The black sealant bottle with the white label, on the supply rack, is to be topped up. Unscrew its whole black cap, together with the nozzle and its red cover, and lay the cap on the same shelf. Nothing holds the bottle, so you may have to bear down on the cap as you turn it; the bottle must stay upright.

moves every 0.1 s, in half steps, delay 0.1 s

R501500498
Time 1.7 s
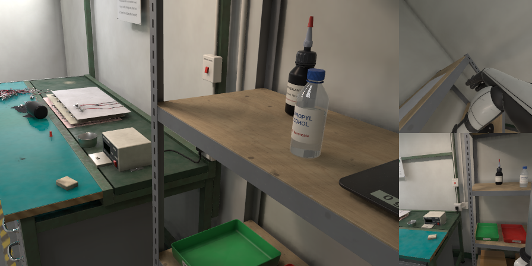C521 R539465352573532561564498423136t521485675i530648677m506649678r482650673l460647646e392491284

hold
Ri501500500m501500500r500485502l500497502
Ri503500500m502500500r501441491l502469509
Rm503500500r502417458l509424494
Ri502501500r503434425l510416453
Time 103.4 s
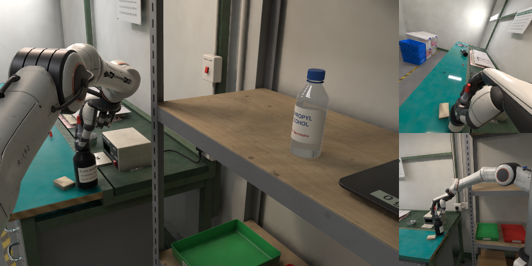C521 R410610524465594496467492594034t526539676i534595679m508595677r486561579l469560572e442531396

R503500490
R506504492
R507506498
R507512498
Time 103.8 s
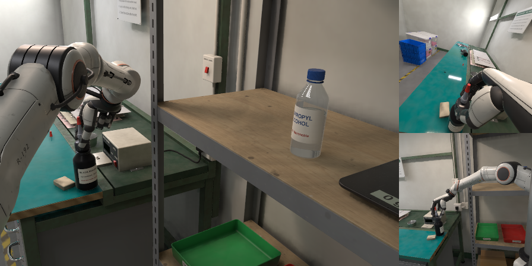C521 R411611524465594496467492594034t526539676i534595679m508594677r486561579l469560572e442531396

R507520495497500500500t502526492m500488496
R504530493
R502538491
R502538491497500497500t497526492
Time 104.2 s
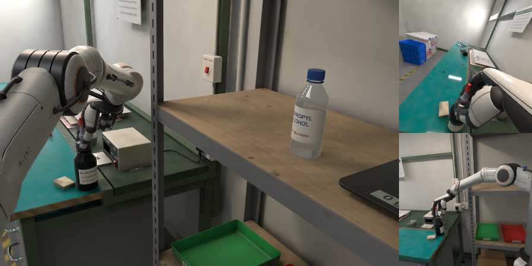C521 R412612524465593496467492594034t528539676i534595679m508594677r486561579l469560572e443532396

R499538492
R499538492
hold
R499538492497498497500
R498538490499492492500
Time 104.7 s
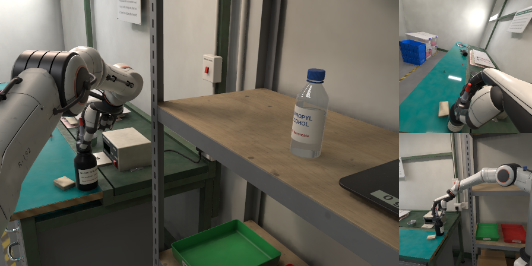C521 R412612524465593496467491594034t527539676i534595679m508594677r486561579l469560572e443533397

R496538489501484483500
R496538489505476478500
R495538488506472477500
R495536488509470476500
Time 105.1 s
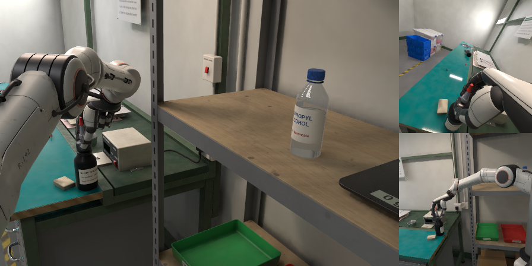C521 R412612524475597497454491588034t531540676i533596679m508594677r486561579l469560572e441535397

R495536488511468478500
R496536486509466479500
R497538487508466481500
R499538486510466482500
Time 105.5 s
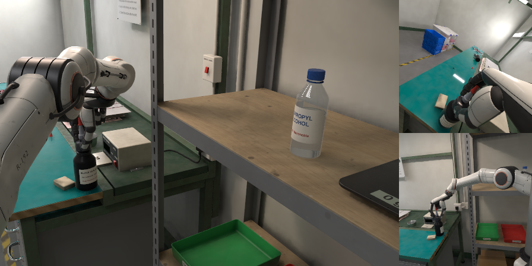C521 R411612524489599503435491575033t533542675i533597679m508594677r486561579l469560572e440537398

R501538486510464485500
R503538487511464486500
R505538488513464487500
R505538488512468489500
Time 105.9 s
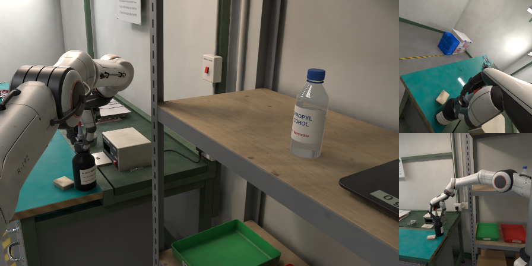C521 R411612523496599512418490556032t535544674i534599679m507594678r486561579l469560572e440540399

R505538488508472491500
R505538491505482494500
hold
hold
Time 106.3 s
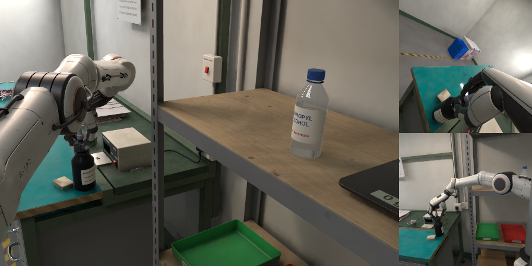C521 R411612523498598517410490543032t535545674i534600679m507595678r486561579l469560572e440541399

hold
R502532494493508499500
R498524493487520503500
R497512495485524506500
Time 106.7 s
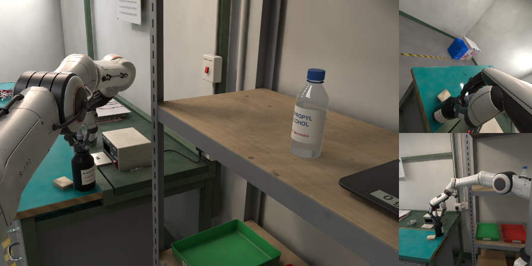C521 R410612523497599514413491548032t533544674i534599679m507596678r486561579l469560572e440541399

R495500496486524507500t494516496i498486496m501490496
R497498497495516503500t501506498i499496499m500496499
R498500496500504500500t505502499i500502500m499500500
Rt505501499i500503500m500501500
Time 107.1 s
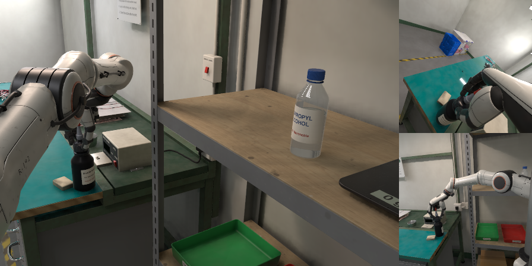C521 R409611522495600506421492561035t529540675i534598679m507596679r486561579l469560572e439539399

Rt503500499i500503500m500502500
Rt501499500i500503500m500502500
Rt499495501i499506500m500507500r500499502l500499502
Rt493485501i499509499m501511499l500500504
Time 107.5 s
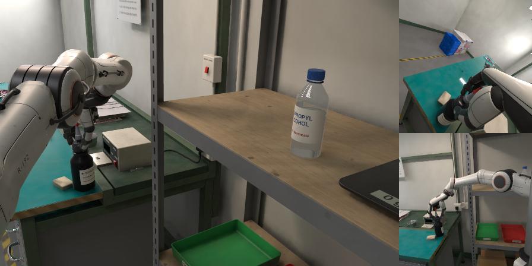C521 R409612522495600506421492561040t532539675i534603679m507599679r486561579l469560572e439539399

Rt490482501i500506499m502508499r500497508l501498505
Rt492489501i500502500r500498505l502497508
Rt496498501i500499500r501496506
Rr500498505l501498504
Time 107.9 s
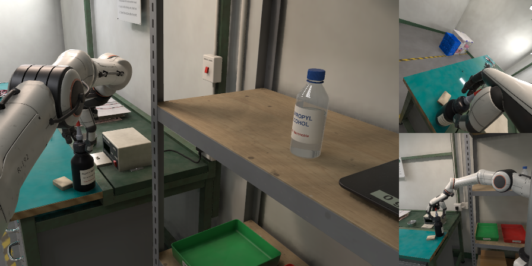C521 R409612522495600506421492561065t522523677i534609678m509608678r486557587l470556581e439539399

R503498497500502500500l500500503
R503498497499514502500r500500503l500500502
R500498497497526500500r500501502
R500498497496530502500r500501502
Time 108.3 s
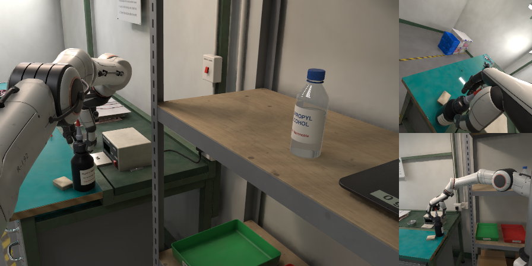C521 R409612522495600505427493568063t522524677i534608678m509608678r486556592l469556584e438533397

R501498496497532503500
R503500497496534505500
R501496498495532506500
R501498498495530506500
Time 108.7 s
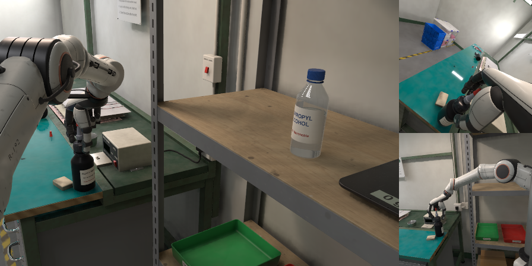C521 R409612522493600503445493583063t522524677i534608678m509608678r486557593l470556584e436526394

R503498497496532507500
R504500495495530509500
R504498498495528509500
R504500498495526509500
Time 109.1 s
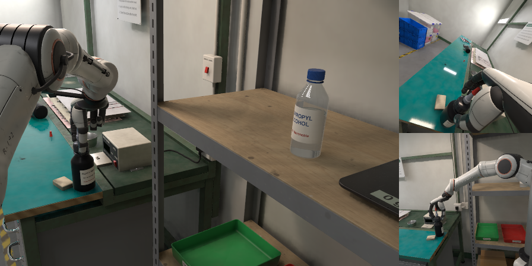C521 R409612522487599501466494594063t522524677i534608678m509608678r486557593l470556584e435521392

R503498497498520509500
R503498497499512504500
hold
hold
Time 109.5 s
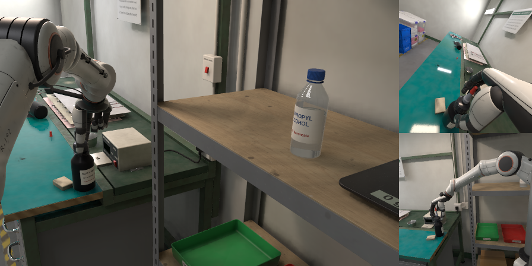C521 R409612522482598501479495598063t522524677i534608678m509608678r486557593l470556584e435520391

hold
Rt499506500i500495500m500495500
R500498497
Rt500505500i500495500m500495500
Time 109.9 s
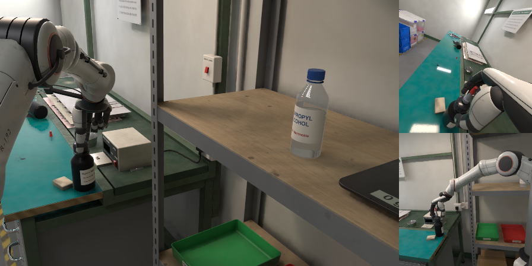C521 R409612522482598501479495598054t521529677i534604678m509604678r486557593l470556584e435520391

Rt500503499m500499500
Rt501508498i500496499m500497499r500501497l501500498
Rt500500499i500499500m500499500r500500501l501500500
Rt500502500i500495500m500495500r500500501
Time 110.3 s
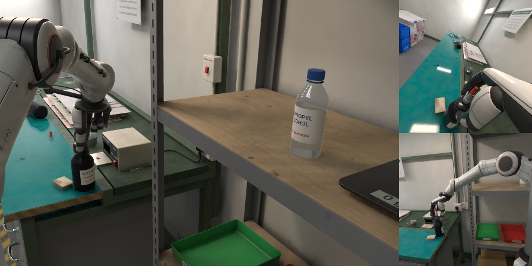C521 R409612522482598501479495598046t522533676i534601678m509601677r486557593l470556584e435520391

Rt500507501i500490500m500491501
Rt500509501i500489500m500489500
Rt500498500i500499500m501500500
Rt501509497i499497498m500497497r500500498l500500499
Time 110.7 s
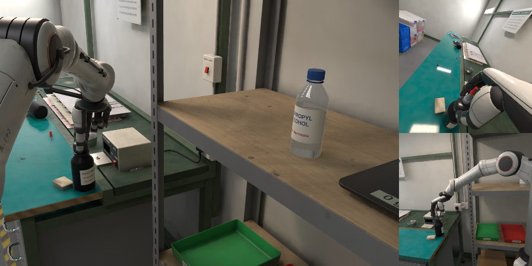C521 R409612522482598501479495598041t522534677i534595678m509597678r486557593l470556584e435520391

R501502496t501520494i498493497m500493496r500500496l500500496
Rt502527493i498488497m499488496r500500496
Rr500500496l501501496
R501502496i499486497m499487496r500500496l501501496
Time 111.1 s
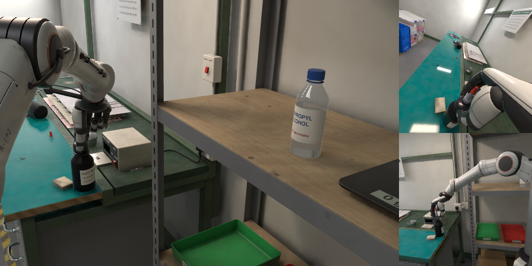C521 R409612522482598501479495598037t521538676i533595678m509597678r486557589l470556580e435520391

R501508496r500501496
R501510496r500501496l500501497
Rr500501496l500501497
hold
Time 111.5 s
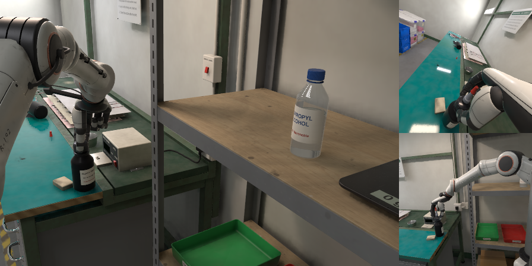C521 R409613522482598502479494598037t522538676i534595678m508597678r486558583l470558575e435520391

Rr499501497l500501497
hold
R501510496499500502500r499502498l500501498
R502510494499500504500
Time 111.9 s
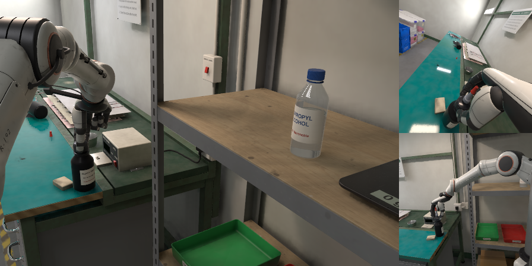C521 R409613522482598502479494598037t522537676i534595678m508597678r486559580l469559573e435520391

R502510494501500506500
R504510495499500507500r500502499
hold
hold
